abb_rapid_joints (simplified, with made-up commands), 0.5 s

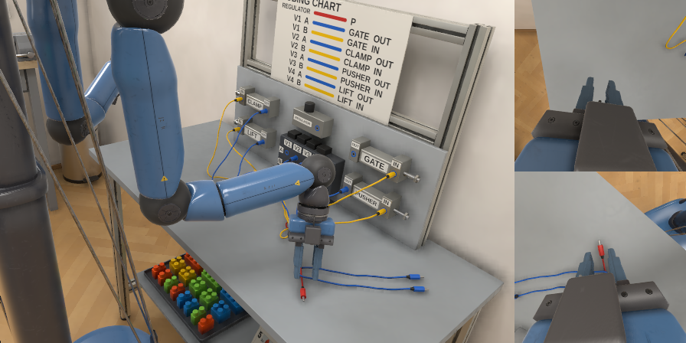R joints 21 -2 104 -19 -108 107, 348 -390 60, -23 -25 -94, -73 68 0, 29. L joints 38 -8 122 15 -100 -45, 386 380 128, 34 -7 -94, -19 -98 0, 25. Torso joints 763. Base. Camera -245 -858 702, 59 65 -48, 77 -64 8
T_ROB_R: MoveAbsJ [20.5,-2.4,104.0,-19.2,-108.2,107.2], v10, fine, tool0;
T_ROB_R: g_MoveTo 29.1;
T_ROB_L: MoveAbsJ [38.0,-8.0,121.9,15.3,-99.9,-44.5], v10, fine, tool0;
T_ROB_L: g_MoveTo 25.5;
Set_torso [763.1];
Set_base [0.0,0.0,0.0];

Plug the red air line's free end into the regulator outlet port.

T_ROB_R: MoveAbsJ [20.4,-2.5,96.8,-19.0,-101.5,109.3], v100, fine, tool0;
Set_base [-0.2,0.0,0.0];
